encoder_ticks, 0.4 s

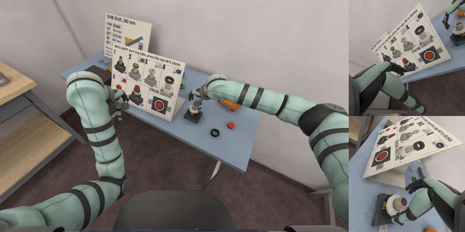R joints 62 44 -66 92 67 -65 60, 549 -101 963, -1 0 -100, 91 41 -1, 68, tips 12 -1 104, 18 80 105, 3 79 105. L joints 28 -8 6 129 56 -156 62, 432 194 1064, 0 0 -100, -100 0 0, 81, tips 13 10 103, 18 -89 104, 3 -90 105. Torso joints 340. Base. Head 0 50. Camera 91 0 1462, 61 0 -79, 0 -100 0
2756,2546,1300,3090,2805,1309,2727,68,12,-1,104,18,80,105,3,79,105,2372,1960,2117,3520,2687,271,2756,81,13,10,103,18,-89,104,3,-90,105,340,0,0,2048,2047,2617

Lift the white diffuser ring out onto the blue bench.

2738,2537,1296,3080,2776,1328,2722,68,12,-1,104,18,80,105,3,79,105,2372,1960,2118,3520,2688,271,2755,81,13,10,103,18,-89,104,3,-90,105,340,0,0,2048,2047,2617
